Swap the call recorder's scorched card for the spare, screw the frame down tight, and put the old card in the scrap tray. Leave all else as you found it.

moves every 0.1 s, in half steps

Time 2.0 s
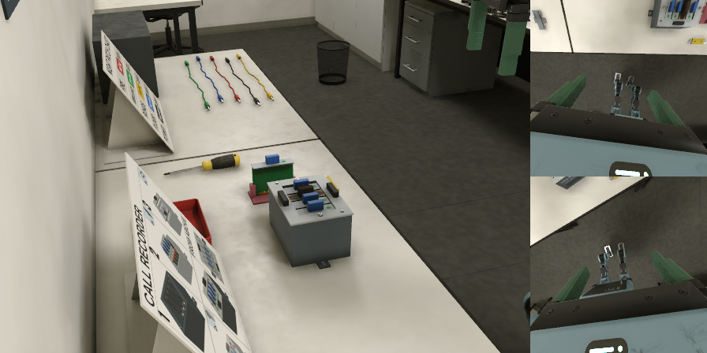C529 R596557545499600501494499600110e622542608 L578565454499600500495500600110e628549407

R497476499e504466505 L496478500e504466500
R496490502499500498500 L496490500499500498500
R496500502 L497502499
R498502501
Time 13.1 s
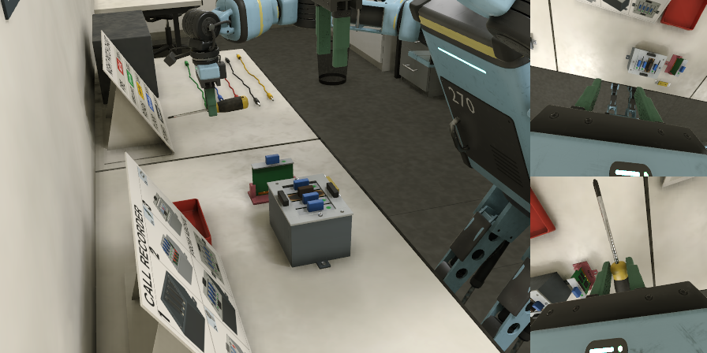C529 R462634583505600497478504598026e524581626 L522567465500600500474500597060e580542423

R534464462489518479500 L496508526
R535480459487518475500 L494506526
R534486457485518476500 L494504526
R534488457486518478500 L496506526e495492515
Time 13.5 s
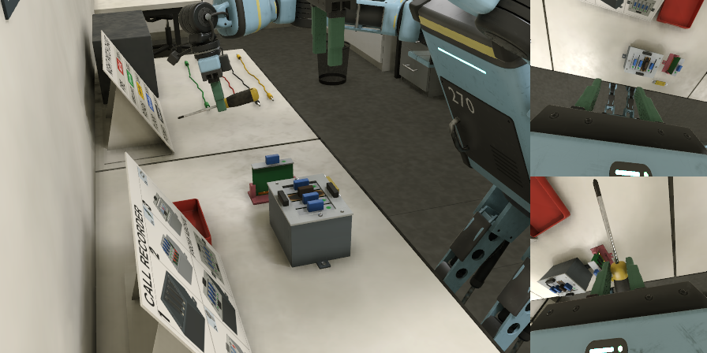C529 R469629574521597485494516598026e523581624 L521569471500600500474500597060e578542426

R535486459486518478500e497500493 L496506526
R535486459488518477500 L496506526
R534488457485520476500 L496506526
R534492457485520476500 L496508526
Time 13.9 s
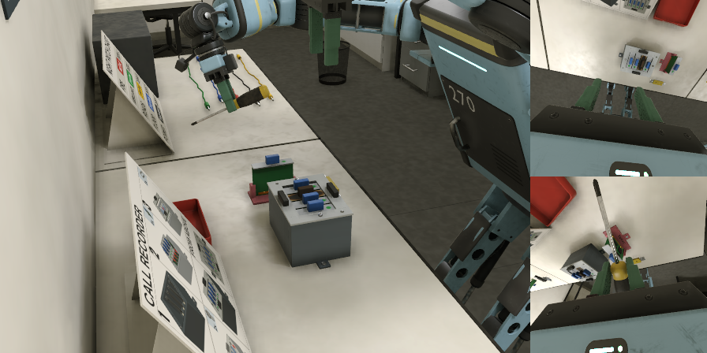C529 R477627565535589471513526596026e523582622 L520570477500600500474500597060e576541429

R532486458486518478500 L496504526
R531484456488518477500 L496506526
R529486455486518478500 L496508526
R530488457486518478500 L496508526
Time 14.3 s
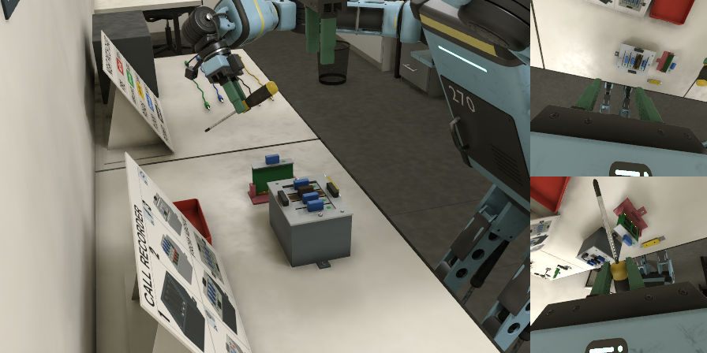C529 R483624555544579457530531590026e523585623 L519572482500600500474500597060e574541433

R530486459485518476500 L494508526
R532486458485518476500e503510512 L494508526
R531486456486520478500 L493506525
R530484459488520477500 L495504524
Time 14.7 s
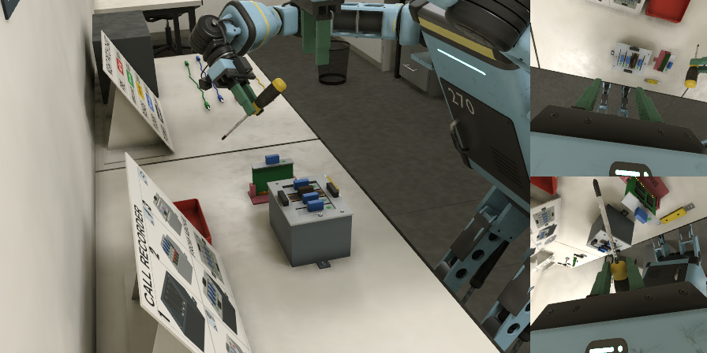C529 R489621547550567445547533582026e523588625 L518573487500600500474500597060e571542437

R530482459486518478500 L498502525
R530486457486518478500 L496508526
R528486458485518476500 L494508526
R528484458485518476500 L496506526
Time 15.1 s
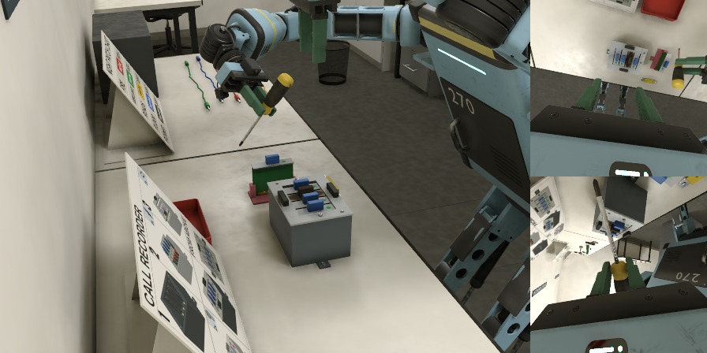C529 R497618536551550430565531569026e525592628 L517574494500600500474500597060e569542441

R529484460486520478500 L496506526
R529484460486520478500 L496508526e494494518
R527484460486518478500 L496508526
R526484459488518477500 L495506524
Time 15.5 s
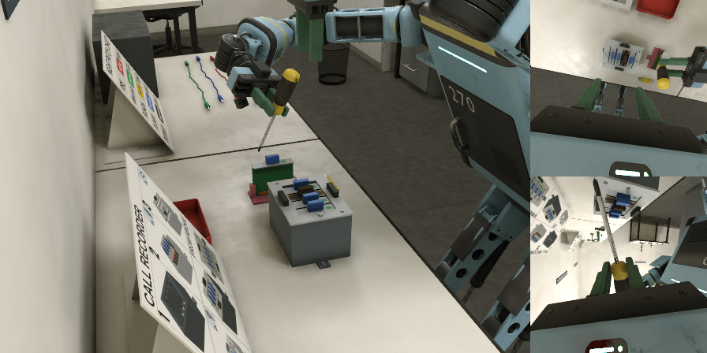C529 R502614528548535420578526558026e527596631 L516576499500600500474500597060e567541445

R526488459487518475500 L495508524
R525486461486520478500 L493506525
R525486461486520478500 L494506526
R525484461486518478500e505518507 L494506526
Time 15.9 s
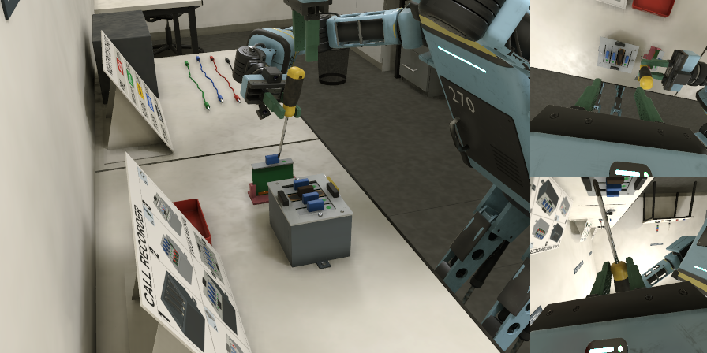C529 R508611518539517410590514542026e529601633 L515577505500600500474500597060e565542450

R526486459486518478500 L494508526
R522486465487518479500 L495506524
R520486470488516481500 L497504523
R514492477492512486500 L499504518
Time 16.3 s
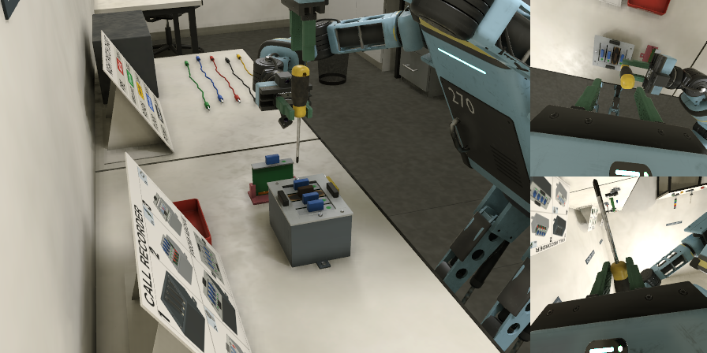C529 R512608511530504405595505530026e530605633 L514578510500600500474500597060e564543454

R512494482493508490500 L498504512
hold
hold
R500500500 L500500500
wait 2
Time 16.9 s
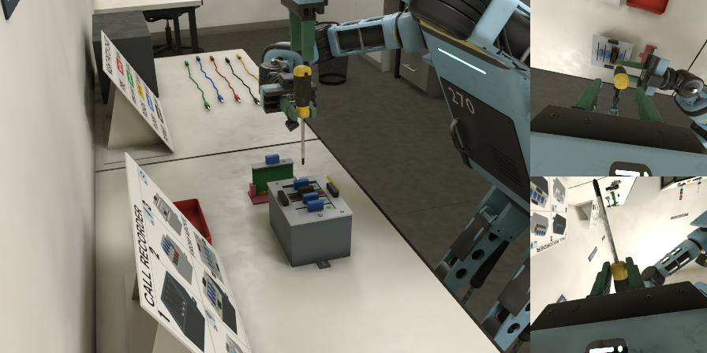C529 R514608509527500404596501527026e530607633 L514579511500600500474500597060e563543455

L501508502
L500516504498498501500
L498524505494498501500
L499530507493500499500
